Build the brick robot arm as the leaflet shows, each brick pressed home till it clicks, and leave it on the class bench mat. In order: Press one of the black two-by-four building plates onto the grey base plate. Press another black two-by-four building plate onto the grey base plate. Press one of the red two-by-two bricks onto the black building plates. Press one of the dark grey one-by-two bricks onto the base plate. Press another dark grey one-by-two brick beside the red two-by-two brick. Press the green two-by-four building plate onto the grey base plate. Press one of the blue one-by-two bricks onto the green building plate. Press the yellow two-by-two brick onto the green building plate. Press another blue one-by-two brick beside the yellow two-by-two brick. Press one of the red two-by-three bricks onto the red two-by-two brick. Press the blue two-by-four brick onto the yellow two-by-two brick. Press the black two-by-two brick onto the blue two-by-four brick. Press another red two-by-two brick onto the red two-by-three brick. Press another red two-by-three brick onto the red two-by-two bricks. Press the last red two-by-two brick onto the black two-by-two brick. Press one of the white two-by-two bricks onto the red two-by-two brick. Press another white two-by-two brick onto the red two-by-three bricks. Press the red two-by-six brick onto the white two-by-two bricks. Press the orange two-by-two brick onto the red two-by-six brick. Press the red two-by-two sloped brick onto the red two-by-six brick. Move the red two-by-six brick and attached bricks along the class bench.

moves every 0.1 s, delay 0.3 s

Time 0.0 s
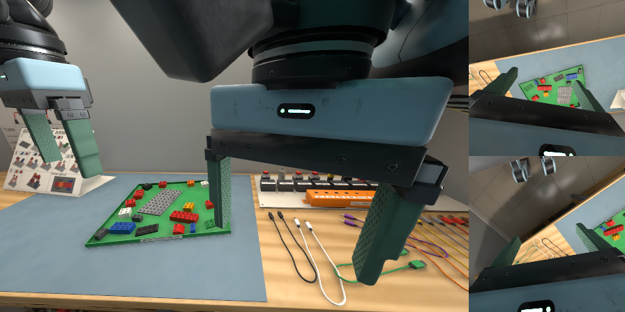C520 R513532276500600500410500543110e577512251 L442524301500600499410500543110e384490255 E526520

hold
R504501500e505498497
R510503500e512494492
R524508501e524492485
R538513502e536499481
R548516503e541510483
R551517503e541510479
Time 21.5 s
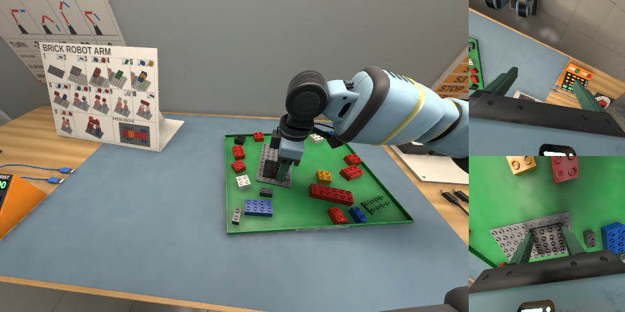C545 R536587320500600501474501403057e606537290 L412513262500600499400500491110e386479193 E495545

hold
R500500500500500500510
R500500500500500500507
hold
hold
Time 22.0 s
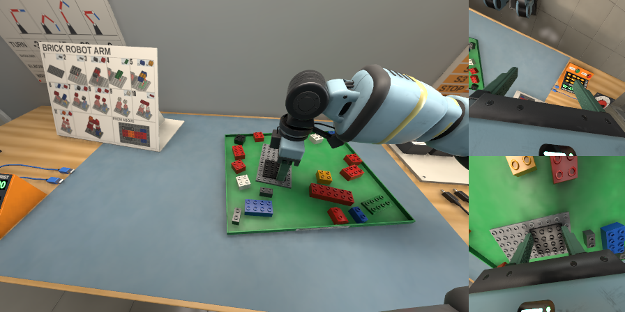C545 R536587320500600500474501403057e607537290 L412513262500600500400500491110e386479193 E495545

R500496500
R500489500
R495485501500497500475
R486484501500491500500
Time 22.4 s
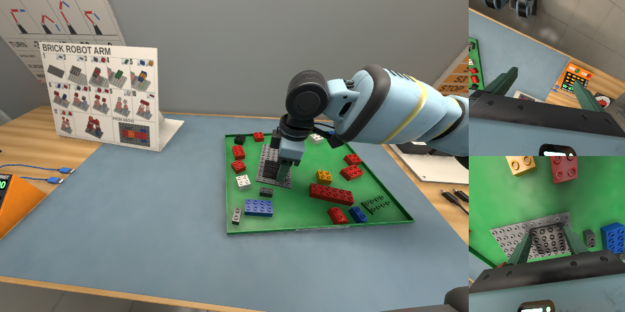C545 R536587320500600500474500403064e607537290 L412513262500600500400500491110e386479193 E495545

R474488503500482500500
R462495504500474500500
R455500504500469500500e459497515
R452500504500467500500
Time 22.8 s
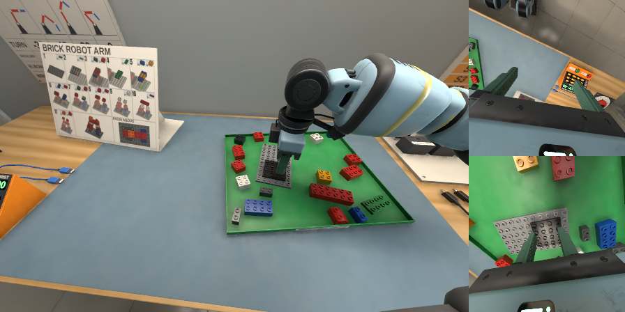C545 R532580320500600501484501401039e601534292 L412513262500600500400500491110e386479193 E495545

R456500504500469500500
R464501504500475500500
R477501503501483500500
R489502501501492500500
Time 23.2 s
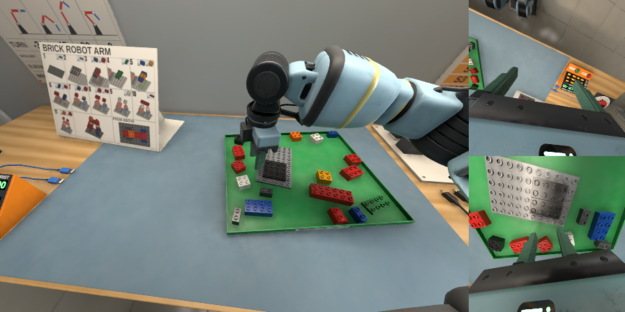C545 R512580322500600500530500405039e583534298 L412513262500600500400500491110e386479193 E495545

R497502500
R500503500
hold
R500502501
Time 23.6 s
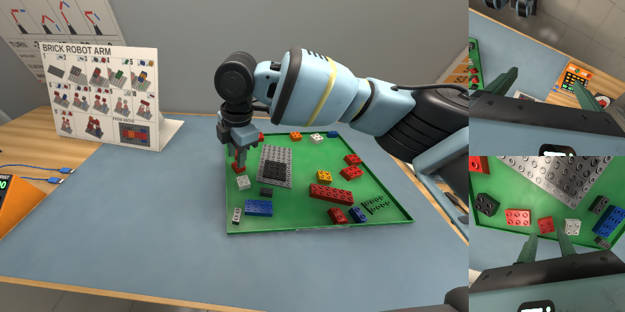C545 R504581323500600500549500413039e576534299 L412513262500600499400500491110e386479193 E495545

hold
hold
hold
R502501500500499500500
